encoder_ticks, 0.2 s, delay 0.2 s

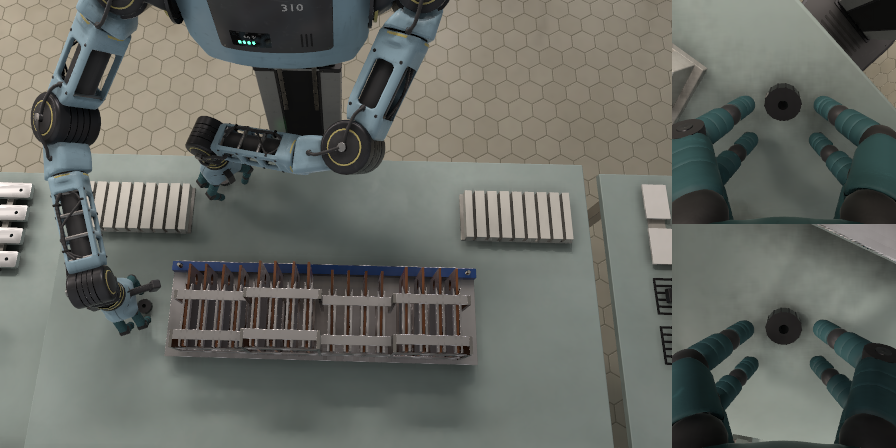R joints 40 37 -48 65 53 -79 -4, 525 -320 26, 0 0 -100, 94 35 0, 49, tips 19 -32 131, 19 32 131, -19 32 131, -19 -32 131. L joints 59 -15 -113 81 61 -73 57, 229 -146 24, 1 0 -100, -65 76 -1, 48, tips 19 32 131, 19 -32 131, -19 -32 131, -19 32 131. Torso joints 849. Base. Camera 716 125 1243, -31 -2 -95, -3 100 -1
2499,2467,1503,2788,2648,1146,2008,49,19,-32,131,19,32,131,-19,32,131,-19,-32,131,2719,1872,760,2969,2740,1213,2699,48,19,32,131,19,-32,131,-19,-32,131,-19,32,131,849,0,0,2048

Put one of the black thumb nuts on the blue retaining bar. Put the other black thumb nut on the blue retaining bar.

2495,2458,1500,2769,2643,1163,2000,49,19,-33,131,19,33,131,-19,33,131,-19,-33,131,2707,1870,751,2954,2731,1225,2696,49,19,32,131,19,-33,131,-19,-33,131,-19,32,131,849,0,0,2048
